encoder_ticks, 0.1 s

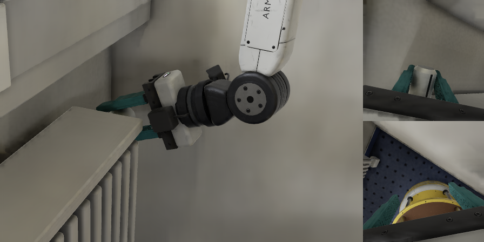R joints -27 55 -11 128 1 1 20, 433 -22 699, 0 0 -100, 0 -100 0, 110. L joints 3 94 -14 88 32 -66 -80, 680 346 568, 74 54 -41, -29 -29 -91, 42. Camera -34 645 937, 78 -47 -42, -49 -87 7
1738,2676,1928,3501,2059,2057,2274,110,2083,3121,1888,3054,2408,1296,1138,42

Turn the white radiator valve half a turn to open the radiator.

1738,2676,1928,3501,2059,2057,2274,110,2070,3189,1874,2990,2454,1200,1127,32
